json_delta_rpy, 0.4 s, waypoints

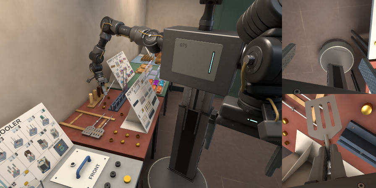R 134 -607 144, 13 51 -85, -52 -70 -50, 7. L 581 252 465, 0 0 -100, 0 -100 0, 110. Camera 917 219 747, -74 -48 -47, -56 83 3

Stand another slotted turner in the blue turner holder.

{"right": {"position": {"x": -113.8, "y": -6.1, "z": 33.6}, "rotation": {"roll": 7.5, "pitch": 32.7, "yaw": -14.8}, "grip": 0.00}, "left": {"position": {"x": 0.5, "y": 0.0, "z": -0.2}}}
